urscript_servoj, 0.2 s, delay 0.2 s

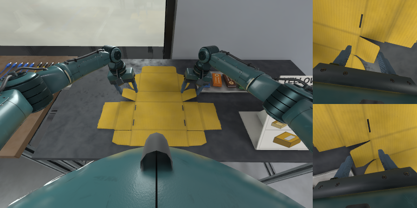R joints 64 22 -68 54 72 -81 28, 590 -169 57, 1 16 -99, 1 99 16, 71. L joints 70 19 -81 50 82 -75 29, 594 142 55, 0 -16 -99, 0 99 -16, 71. Torso joints 444. Base. Head 0 52. Camera 104 0 565, 62 0 -78, 0 -100 0
servoj([1.1181, 0.3804, -1.1817, 0.9362, 1.2501, -1.4064, 0.4859]) # right
rq_move(91) # right
servoj([1.2238, 0.3312, -1.4176, 0.8750, 1.4377, -1.3058, 0.5119]) # left
rq_move(91) # left
set_torso([0.444])
set_base([0.000, 0.000, 0.0000])
set_head([0.0006, 0.9000])

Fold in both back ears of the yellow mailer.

servoj([1.0531, 0.4322, -1.0388, 0.9368, 1.5107, -1.3265, 0.3211]) # right
rq_move(111) # right
servoj([1.1395, 0.3926, -1.2312, 0.8893, 1.6468, -1.2413, 0.3335]) # left
rq_move(111) # left
set_torso([0.441])
set_base([0.000, 0.000, -0.0001])
set_head([0.0035, 0.8985])
